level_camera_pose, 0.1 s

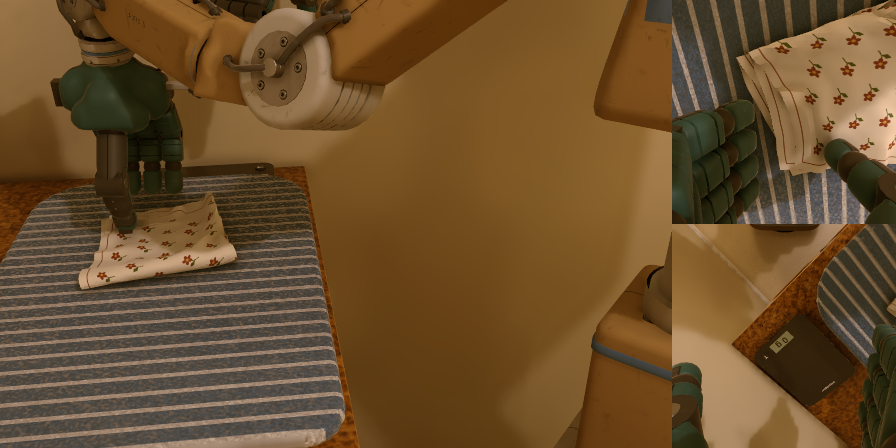R -94 248 1071, 0 100 0, -62 0 -78, 156, tips 0 -96 181, 43 93 184, 14 93 184, -14 93 184, -43 93 184. L -267 393 850, 0 100 8, 0 8 -100, 65, tips 0 53 180, 43 -37 183, 14 -37 183, -14 -37 183, -43 -37 183. Camera 515, -1 46 89, 100 1 0
R476562518500600500438500422156t500500500i500500500m500500500r500500500l500500500 L433598462500600508500508400065t500500500i500500500m500500500r500500500l500500500

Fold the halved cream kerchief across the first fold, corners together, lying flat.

R477562518 L433593465500600505500505400056t500489500
